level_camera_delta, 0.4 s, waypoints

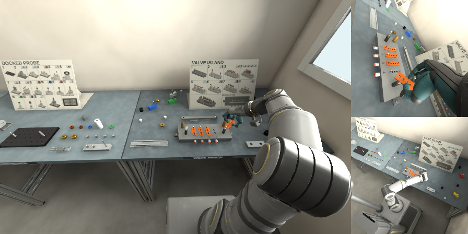R 259 446 416, 1 100 0, -66 1 75, 7, tips 15 24 91, 15 52 91, 5 37 54. Base. Camera 551, 0 69 72, 100 0 0

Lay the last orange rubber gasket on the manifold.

R455520517499413501493t500503498i500497499m500500500
